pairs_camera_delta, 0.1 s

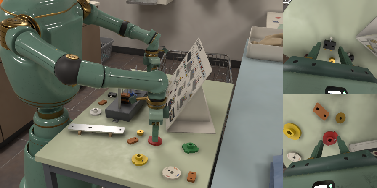R 51 148 1123, -1 90 44, 5 -44 90, 45. L 53 -88 1607, -1 90 44, 35 41 -84, 57. Base. Camera 662, 0 -90 -44

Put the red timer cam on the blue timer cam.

R: position x=+0 y=+5 z=+2 | L: position x=+0 y=+0 z=+0 | base forward=+0 left=+0 turn_left=+0.0
